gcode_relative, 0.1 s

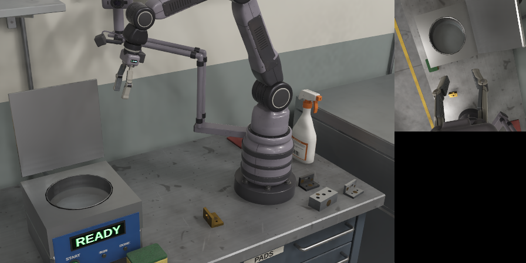R 307 -366 427, 13 -25 -96, -72 -69 8, 44. Camera 1498 133 919, -88 -21 -43, -24 97 1

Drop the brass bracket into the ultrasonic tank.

G91 G1 X-2.5 Y16.5 Z-12.8 A1.5 B0.9 C-0.5 S50.7
